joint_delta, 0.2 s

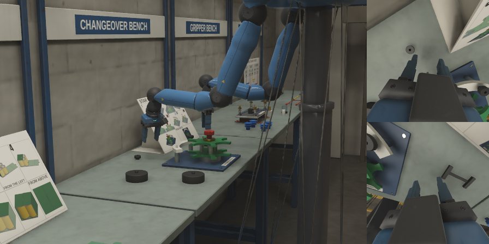R joints -22 9 96 0 -104 -25, 457 -59 122, 0 0 -100, 73 -68 0, 46. L joints 6 16 79 11 -80 -34, 594 226 96, 27 -16 -95, -46 -89 2, 53. Torso joints 791. Base. Camera -786 2050 571, 54 -82 -17, -84 -55 -1

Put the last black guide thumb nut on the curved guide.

L517564371478555510500 B500500500
